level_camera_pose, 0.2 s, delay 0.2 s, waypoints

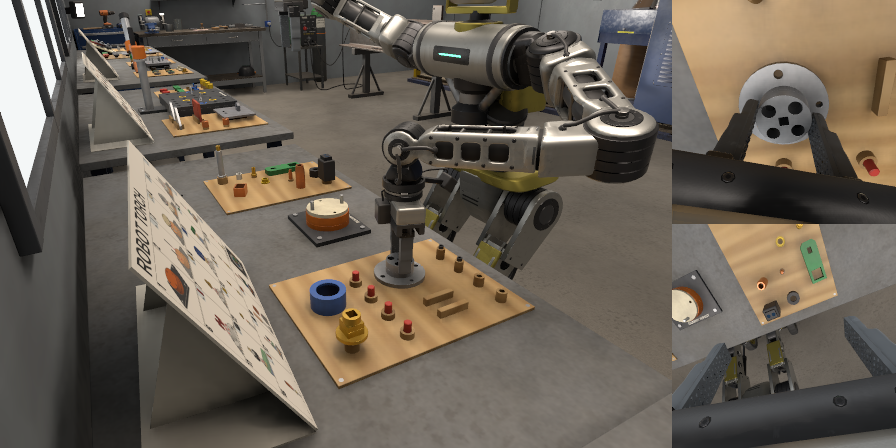R -114 96 1207, 0 100 0, -30 0 96, 110. L 104 416 708, 0 100 0, 12 0 -99, 49. Base. Camera 1236, -1 44 90, 100 2 0
R472524552500600500470500596110 L526604427500600500512500401049 B500500500

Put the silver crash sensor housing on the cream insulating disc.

L513592449500600500512500401039
